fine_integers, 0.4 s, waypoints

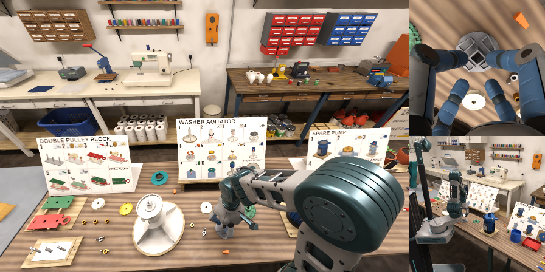R 253 347 77, 0 0 -100, -72 70 0, 40, tips 0 -29 158, 29 0 157, 0 29 157, -29 0 157. Base. Head 45 41. Camera 0 223 775, 53 53 -66, 70 -71 0
25322,34703,7731,-12235,28892,5,3973,0,-2926,15768,2926,0,15714,0,2948,15749,-2926,0,15744,0,0,0,7814,7198

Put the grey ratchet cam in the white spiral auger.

25391,34853,3133,-11588,29176,-22,3952,0,-2945,15775,2970,0,15728,0,2957,15712,-2900,0,15714,14,3,2,7810,7199
